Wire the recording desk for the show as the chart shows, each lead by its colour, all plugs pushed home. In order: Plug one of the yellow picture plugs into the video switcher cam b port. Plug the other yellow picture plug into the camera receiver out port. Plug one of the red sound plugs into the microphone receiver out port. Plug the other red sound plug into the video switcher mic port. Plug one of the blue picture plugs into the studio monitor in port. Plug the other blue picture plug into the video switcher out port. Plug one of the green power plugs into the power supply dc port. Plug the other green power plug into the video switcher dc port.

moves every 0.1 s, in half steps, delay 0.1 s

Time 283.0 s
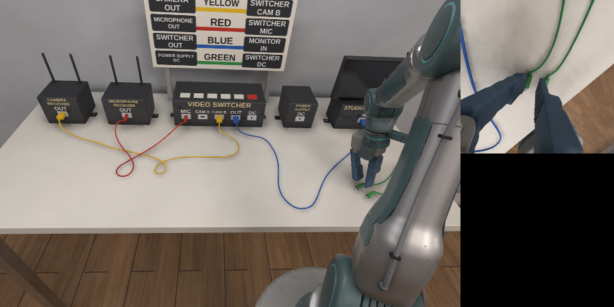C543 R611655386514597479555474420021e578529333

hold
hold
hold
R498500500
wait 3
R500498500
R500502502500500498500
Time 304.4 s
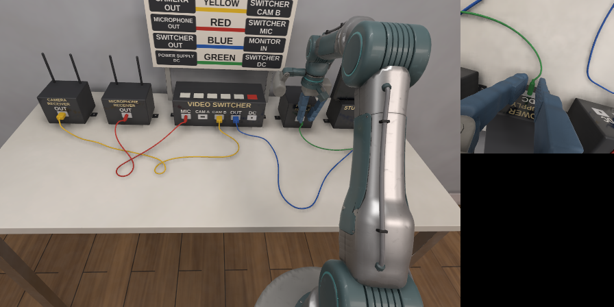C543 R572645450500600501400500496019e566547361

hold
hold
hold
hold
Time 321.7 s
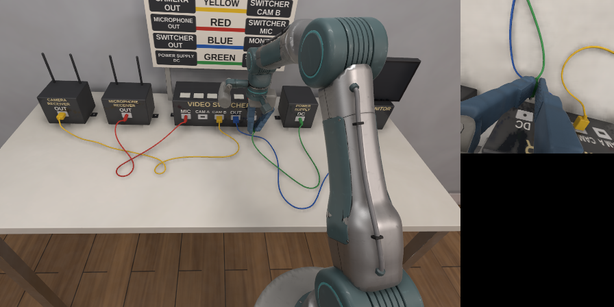C543 R527652441500600501400500496006e547545357

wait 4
R502496499
hold
hold
hold
R500498500
R501498502
R500498506
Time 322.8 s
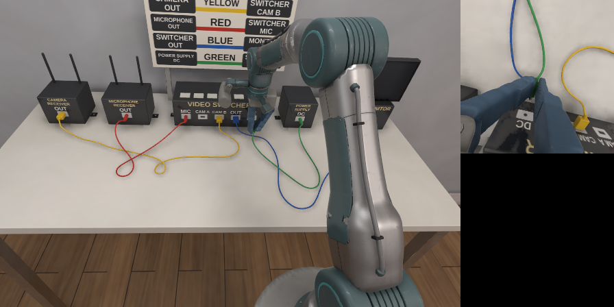C543 R528652441500600501400500496006e547545357

R500496508
R500496510
R501496513
R501498515
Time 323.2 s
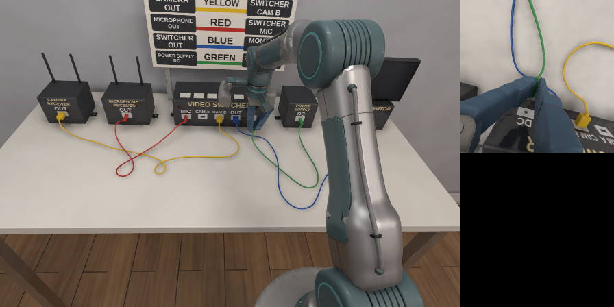C543 R527652443500600501400500496006e547547359

R501496515
R501496515
R502496515
R501498513
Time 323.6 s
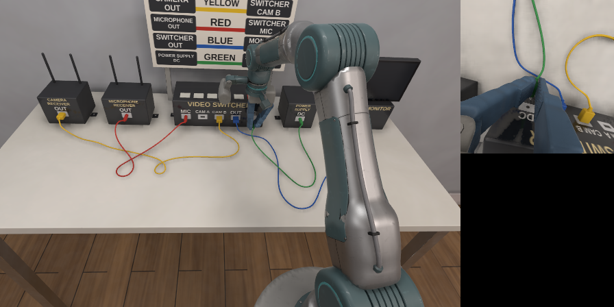C543 R527652447500600501400500496006e546549361

R500498510
R500498506
R501496504
hold
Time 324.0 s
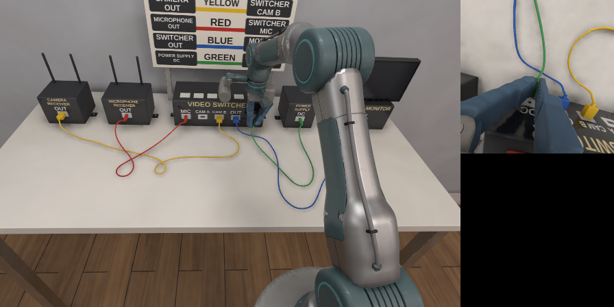C543 R527652450500600501400500496006e546551363

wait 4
R500496498
R500496500
R500496502
hold
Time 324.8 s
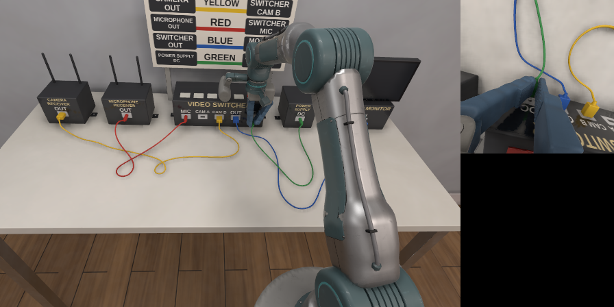C543 R527652450500600501400500496006e546551363

R500498500
R500498500
R501496502
hold
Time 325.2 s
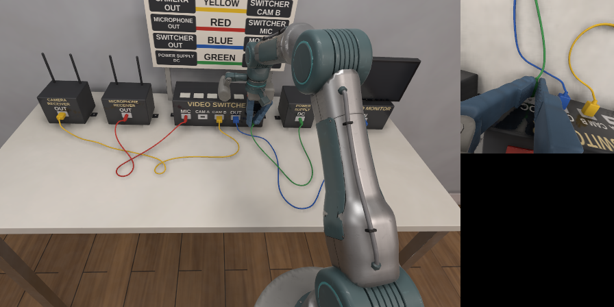C543 R527652451500600501400500496006e546552364

R501496502
R501496502
R501496502
R501496502
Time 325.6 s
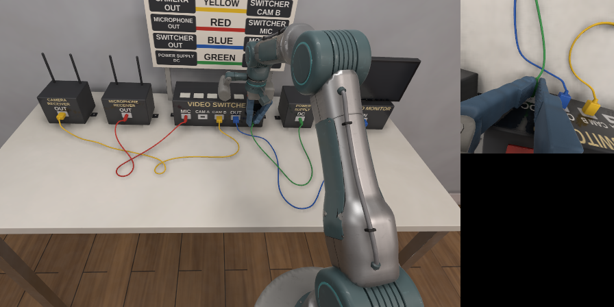C543 R527652451500600500400500496005e546552364

R501498504
hold
R501498504
R501496504
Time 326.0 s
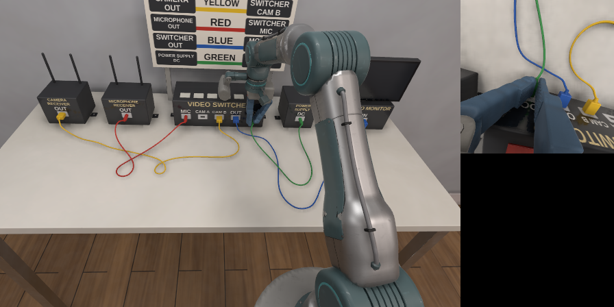C543 R527652452500600500400500496005e546553365

R500498498
hold
hold
hold
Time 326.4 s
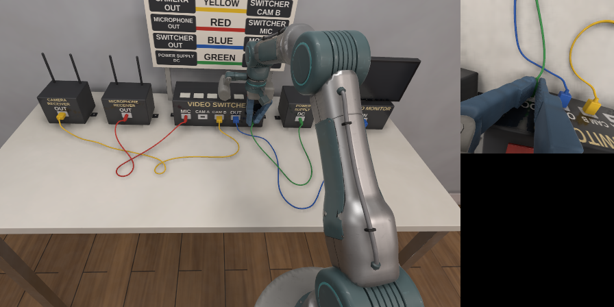C543 R527652452500600501400500496005e546553365

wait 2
R502496499
hold
R502496500
R501496502
hold
R501496504
hold
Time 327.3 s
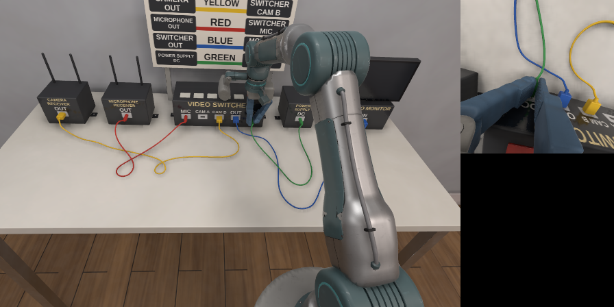C543 R527652452500600500400500496005e546553365

R500498506
hold
R500498506
R500498508
hold
R500498508
